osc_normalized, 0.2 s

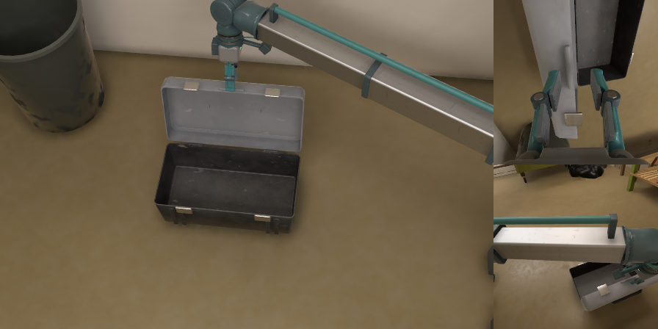R 960 -392 368, 0 25 -97, 0 97 25, 36. Camera 706 675 1808, 11 -49 -87, -99 -13 -5

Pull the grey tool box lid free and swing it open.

[-0.092, 0.048, 0.251, 0.000, 0.000, 0.000, -0.48]
